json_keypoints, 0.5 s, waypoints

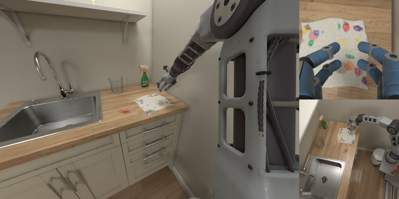R 976 -93 1029, 57 20 -80, 33 -94 0, 30, tips 18 -23 147, 18 23 147, -18 23 147, -18 -23 147. Base. Head -14 28. Camera 332 168 1294, 86 -22 -47, -25 -97 0
{"arm": {"points": [907.9, -117.0, 1124.5, 968.3, -69.4, 1029.1, 984.7, -116.4, 1029.0], "thumb": [18.4, -22.8, 146.9], "index": [18.4, 23.0, 146.7], "middle": [-18.4, 23.0, 146.7], "ring": [-18.4, -23.0, 146.7]}, "base": [0.0, 0.0, 0.000], "head": [-0.249, 0.486]}

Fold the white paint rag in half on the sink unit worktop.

{"arm": {"points": [1064.9, -93.8, 1068.9, 1120.3, -48.4, 969.4, 1136.5, -95.7, 969.4], "index": [18.4, 23.3, 146.8], "middle": [-18.4, 23.3, 146.8], "ring": [-18.4, -23.3, 146.8]}, "base": [-0.1, 0.2, 0.000], "head": [-0.251, 0.487]}
